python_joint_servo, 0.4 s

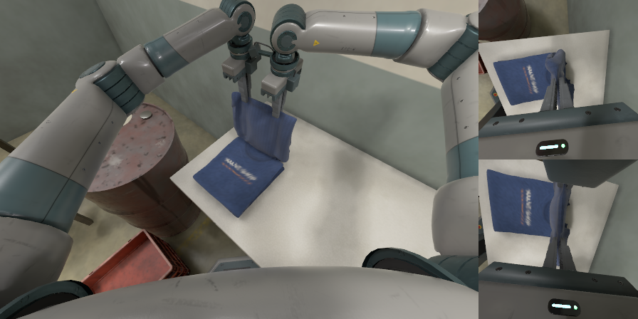R joints 98 36 -93 110 -93 93 -150, 597 -180 1147, 14 -11 -98, 69 -71 18, 7. L joints 83 4 -71 74 75 -96 -69, 690 -83 1146, 12 -13 -98, 69 -70 18, 7. Torso joints 845. Base. Head -5 55. Camera 130 -8 1559, 57 -5 -82, -9 -100 0
right.servo_j([1.706, 0.627, -1.631, 1.928, -1.629, 1.623, -2.621])
right.gripper.move(0.007)
left.servo_j([1.455, 0.076, -1.246, 1.299, 1.307, -1.670, -1.196])
left.gripper.move(0.007)
torso.move(0.845)
base.move(0.000, 0.000, 0.000)
head.move(-0.089, 0.960)

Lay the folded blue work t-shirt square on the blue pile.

right.servo_j([1.681, 0.578, -1.664, 2.008, -1.697, 1.630, -2.491])
left.servo_j([1.392, 0.171, -1.246, 1.487, 1.266, -1.632, -1.120])
left.gripper.move(0.008)
base.move(0.000, 0.000, 0.001)
head.move(-0.091, 0.959)
